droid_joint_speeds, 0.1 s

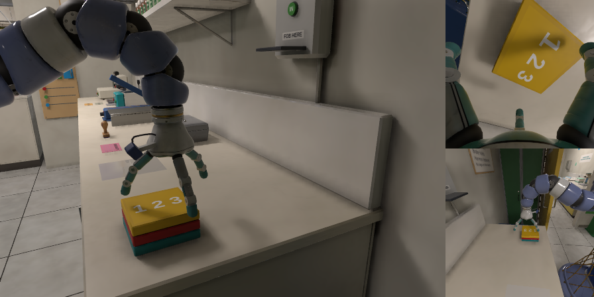R joints 9 8 -31 24 -65 -39 -107, 692 -71 83, 1 -1 -100, -3 100 -1, 142, tips 0 -99 135, 86 50 135, -86 49 135. Torso joints 715. Camera 551 -609 339, 41 87 -29, 90 -43 -2

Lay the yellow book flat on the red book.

[0.48, 0.13, 0.06, -0.16, 0.43, -0.02, 0.16, 0.00, 0.000, 0.000, 0.000, 0.000, 0.000, 0.000, 0.000, 0.000, 0.000, 0.000]
